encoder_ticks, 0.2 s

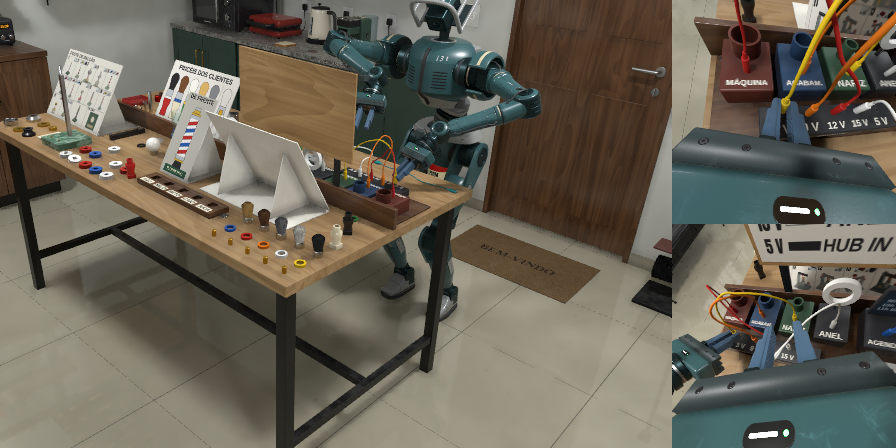R joints 105 12 -106 92 -128 53 77, 591 69 217, 73 31 -61, 39 -92 0, 26. L joints 88 57 -109 103 -148 33 68, 602 243 89, 77 -20 -60, -25 -97 0, 10. Torso joints 354. Base. Camera 2213 1364 872, -68 -58 -44, -67 75 4
3248,2184,838,3091,595,2651,2925,26,3048,2696,812,3220,364,2427,2820,10,354,0,0,2048

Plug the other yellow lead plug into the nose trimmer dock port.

3247,2184,838,3090,596,2650,2924,26,3034,2694,816,3217,350,2425,2828,0,354,0,0,2048
